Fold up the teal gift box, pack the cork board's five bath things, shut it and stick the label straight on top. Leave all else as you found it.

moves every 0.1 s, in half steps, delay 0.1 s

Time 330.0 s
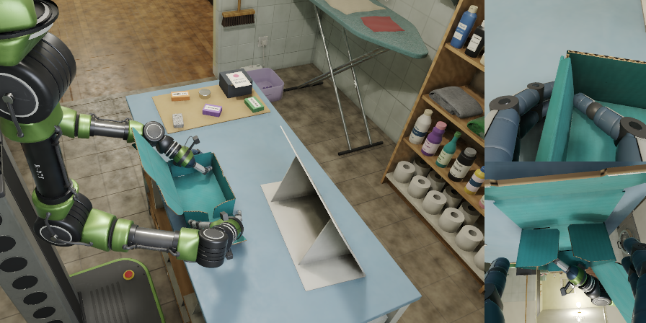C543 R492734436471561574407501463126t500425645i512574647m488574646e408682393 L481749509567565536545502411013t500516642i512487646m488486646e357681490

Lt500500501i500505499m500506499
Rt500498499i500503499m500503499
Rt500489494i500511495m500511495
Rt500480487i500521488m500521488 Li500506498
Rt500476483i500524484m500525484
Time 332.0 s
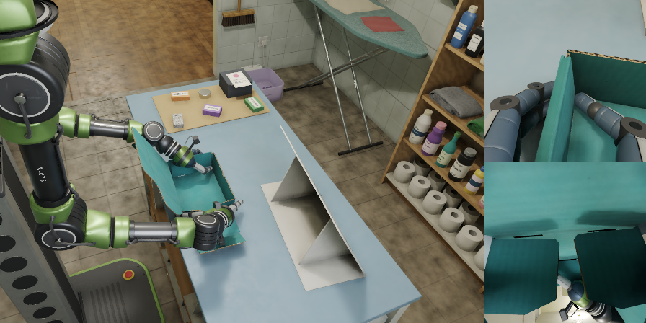C543 R486745454470562573407500462126t500397627i512601630m488602629e407682390 L481749509567565535545502411016t500519643i512486647m488486647e357681490

Rt500505503i500495503m500500501
Rt500506504i500494504m500498502
hold
Rt500501500i500494503
Rt500499499i500495503
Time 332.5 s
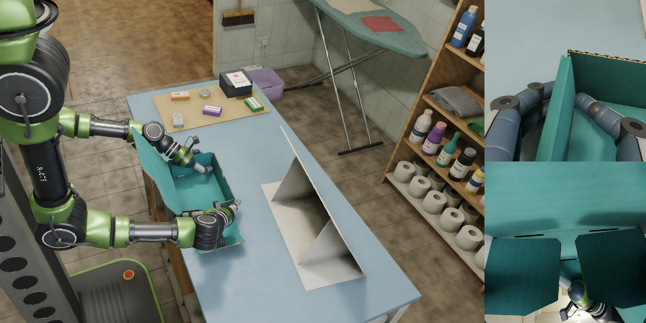C543 R486745455471562573407500463126t500403631i512595634m488606626e407682390 L481749509567565535545502411016t500519643i512486647m488486647e357681489

hold
Rt500502501i500499500m500495504
Rt500506504i500498502m500494506
Rm500494505
Rt500504503i500497502m500495504
hold
L497502499496508501500t500503501i500501500m500501500
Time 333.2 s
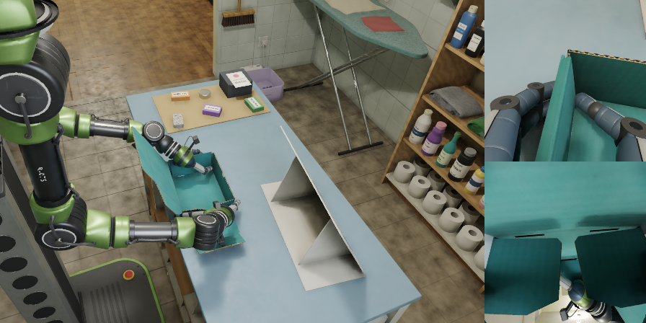C543 R486745455471562573407500463126t500405632i512593635m488604627e407682390 L481749509567565535545502411016t500519643i512486647m488486647e357681489

Rm500497503 L495488498492516507500t500501500i500501500m500501500
R507500506500500500500m500498502 L493482498490518513500t500501500i500499500m500499500
R519500510500498500500 L496480500489510515500t500501499i500498499m500499499
R531498514500496500500t500503502i500497502m500496503 L498486501492502514500t500503500i500498499m500499499
R538496515500494500500m500495504 L500492500495496509500t500507500i500494498m500493498
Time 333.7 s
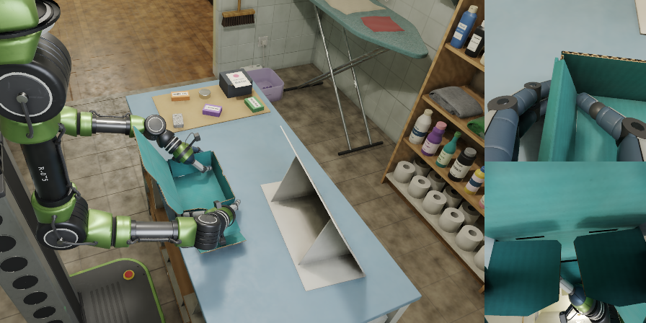C543 R487746455470562573407500462126t500406633i512592635m488604627e408682390 L481747509565570528538501408023t500521644i512481649m488481648e358681489

R540496514500494500500t500504502i500494503m500493505 L503496501497494503500t500509501i500493498
R541498516500494500500t500505503i500496503m500493505 L505498502498494501500t500509502m500495498
R534498515i500497502 L508498503500494500500t500507502i500498498
Rm500497502 Lt500498501i500501499
Rt500503502i500497501m500497502 Li500501499m500500499
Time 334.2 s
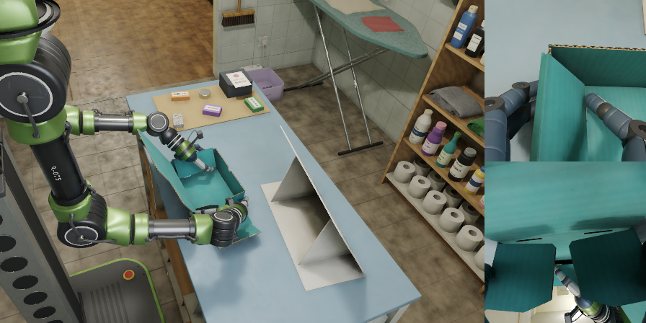C543 R496745458467561572409500458126t500410635i512589637m488599631e419682393 L482746510562574528542500409044t500532645i512470647m488471647e360681489

R501498502 Lt500495500i500501500m500500501
Rt500503502 Lt500495499i500506499m500506499
Lt500489496i500513497m500513497
R498500501 L497500499t500484494i500519495m500519495
Ri500498502 Lt500486495i500518495
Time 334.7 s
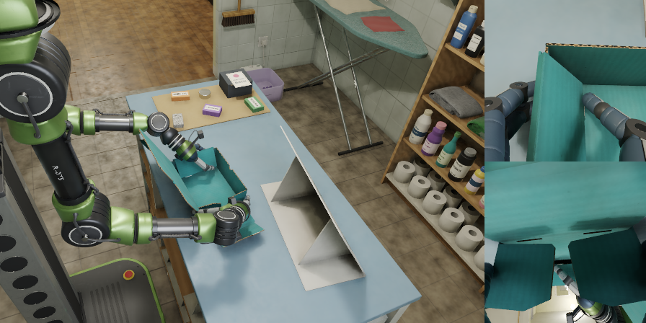C543 R497745459467562571409500458126t500411636i512588637m488598632e420682393 L482746510561573529542500409039t500527645i512470647m488471647e360681490

Ri500497502 Lt500488497i500519495m500519495
Rt500503502i500496503 L497496497498498505500t500493499i500516496m500516496
Rt500504502i500495503 L494490502492494514500t500495500i500514497m500514497
Rt500505503i500494503m500497502 L492486507486492525500t500496500i500512497m500511497
Rt500506503i500493504 L490484513483492533500t500497500
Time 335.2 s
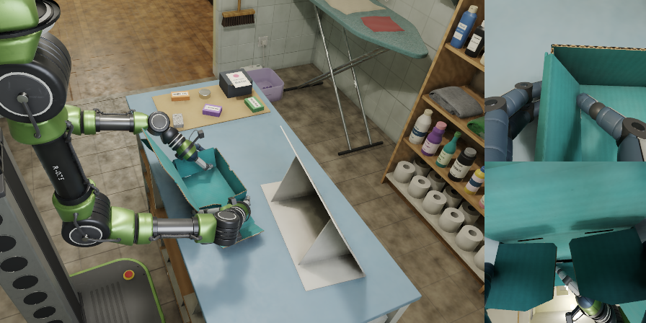C543 R497745458467562571409500458126t500412637i512588637m488598632e420682393 L482746511559575529543500410028t500521643i512475646m488476646e360681490

Rm500496503 L490486513484496530500t500496499i500509498m500509497
Rt500506503i500492504m500496503 L493492509489498521500i500507498
Rt500506503m500495503 Lm500507498
Rt500505503m500492505 Lt500495499
Rt500506503i500495503 Lt500496499i500506499m500506498
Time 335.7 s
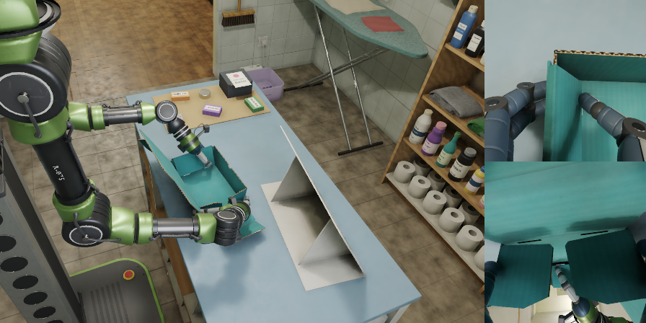C543 R497745459467562571409500458126t500416639i512584640m488594634e420682393 L480745513544587523546500411029t500523644i512477646m488478646e365682491

Rt500506503i500494503m500493504
Rt500508504i500493504m500492505
Rt500515507i500483508m500482509
Rt500516507m500483509
Rt500515506i500485506m500484508 Li500507498
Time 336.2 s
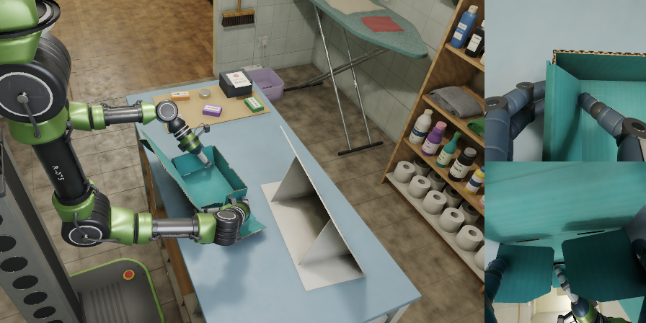C543 R497745459467562571409500458126t500424643i512578643m488587638e420682393 L480745513544587523546500411029t500523644i512476646m488477646e366682491

Rt500514505i500487504m500485507 Lt500494499i500510498m500508498
Rt500515502i500485502m500483507
R498498501m500485506 Lt500492498i500512496m500510497
R503486490t500502499i500496500m500492503 Lt500484494i500520493m500518494
R510472477t500486497i500510498m500504499 Lt500473487i500527489m500523491
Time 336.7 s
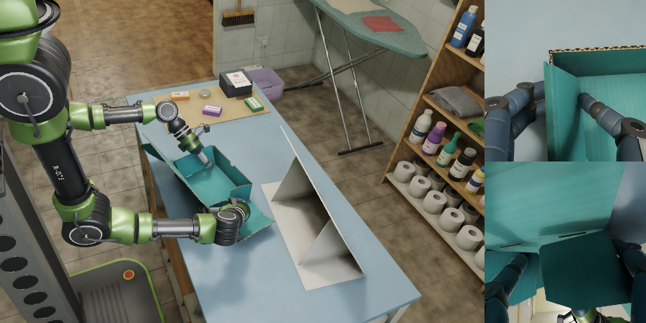C543 R497745459467561571409500458097t500447650i512557650m488565649e420682393 L480745513544587523546500411027t500522645i512476647m488479646e366682491

R519452460t500477496i500518497m500511497 Lt500473487
R525436447t500479495i500517496m500512496 Lt500477490i500520492m500517493
R527420442m500510496 Lt500492498i500507498m500506498
R526412445t500495498m500507497 Lt500501501i500500501m500498501
R517412461 Lt500492498i500508498m500506499
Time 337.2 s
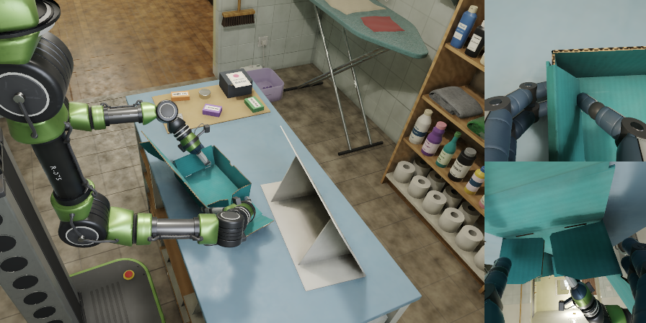C543 R501736451467562572409500458126t500425645i512574646m488574646e419682392 L480745512544587523546500411022t500521644i512479646m488483645e366682491

R508418477i500501500 Lt500482493i500517495m500515496
R501442491m500501500 Lt500476490i500521492m500519493
Rm500500501 Lt500480491i500519493m500516494
Rm500498501 Lt500483493i500516494m500514495
Lt500482493i500517494
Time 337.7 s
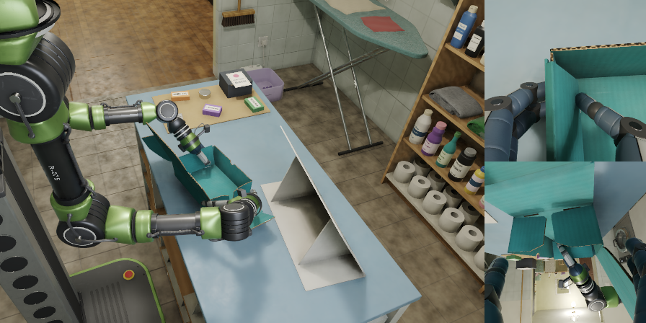C543 R503721446467562571409500458126t500424645i512576646m488580644e419682392 L480745513544587523546500411020t500519644i512480646m488484645e366682491

R500498500m500496501 Lt500474488i500524490m500521491
Rm500497501 Lt500473487i500525490m500522491
Li500525489m500522490
Rm500498501
hold
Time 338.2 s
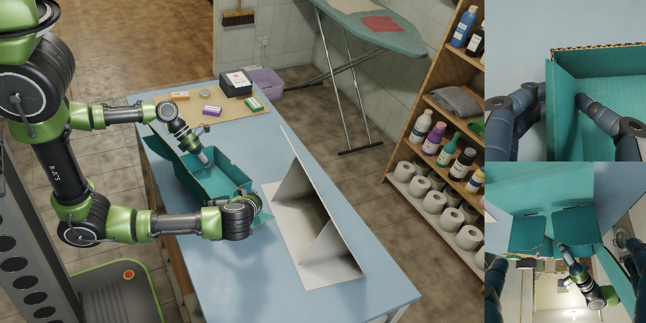C543 R503721446467562572409500458126t500424645i512576646m488576645e419682392 L480745513544587523546500411018t500518643i512481646m488484645e366682491

hold
L497498499
hold
R496498500
L496498500
hold
R497498499
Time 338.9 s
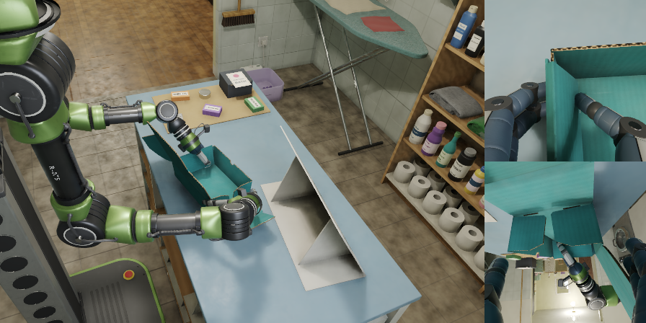C543 R503721446467562572409500458126t500424645i512576646m488575646e419682392 L480745513544587523546500411018t500518643i512481646m488485645e365682491

L497498499
Rm500499501
hold
Rm500501500
Ri500499500m500499500
Rt500501500
Rt500501501i500499501
Ri500499501m500499501
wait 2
Rm500498501
